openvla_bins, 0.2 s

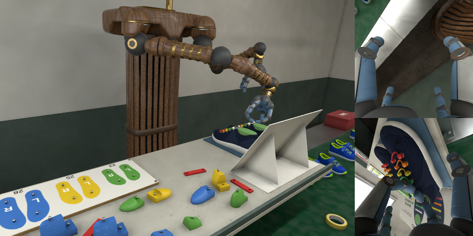R 428 27 1433, -47 82 -34, 78 20 -60, 5, tips 0 -12 163, 116 0 177, 0 12 163, -116 0 177. L 544 -205 1824, -5 95 31, -79 15 -60, 195, tips 0 110 179, 110 0 179, 0 -110 179, -110 0 179. Base. Camera 557, 4 -95 -31

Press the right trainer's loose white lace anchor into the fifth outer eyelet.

128 128 128 128 128 128 0 128 128 128 128 128 128 128 128 128 128 128 128 128 128 128 128 128 128 255 128 128 128 128 128 128 128 128 128 128 128 128 128 128 128
